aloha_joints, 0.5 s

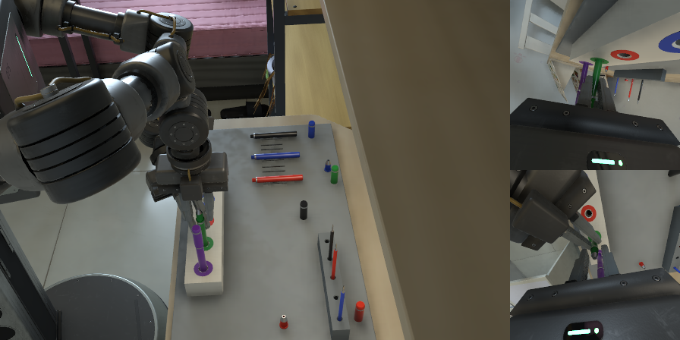R joints 134 43 -127 132 -66 20 -85, 408 -304 1037, 0 0 -100, 98 -22 0, 24. L joints 73 -8 -86 99 -34 -35 90, 405 -294 994, 20 -85 -49, 97 23 0, 12. Torso joints 720. Base. Camera 382 -942 1742, 14 70 -70, 97 -24 -4
[1.268, -0.137, -1.493, 1.736, -0.599, -0.607, 1.575, 0.11, 2.341, 0.755, -2.225, 2.299, -1.158, 0.349, -1.488, 0.22, 0.720, 0.000, 0.000, 0.000]

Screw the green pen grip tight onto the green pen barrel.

[1.268, -0.137, -1.493, 1.737, -0.600, -0.607, 1.576, 0.00, 2.349, 0.750, -2.238, 2.301, -1.146, 0.346, -1.873, 0.02, 0.720, 0.000, 0.000, 0.000]
